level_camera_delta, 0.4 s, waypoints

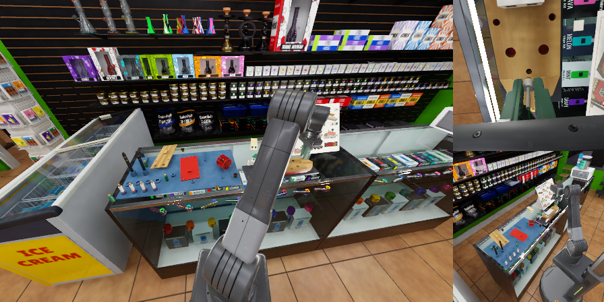R 408 486 629, 0 100 -1, -15 1 99, 13. Head 4 36. Camera 579, 0 59 81, 100 0 0

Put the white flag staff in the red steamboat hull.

R502516500500500500494 E501500
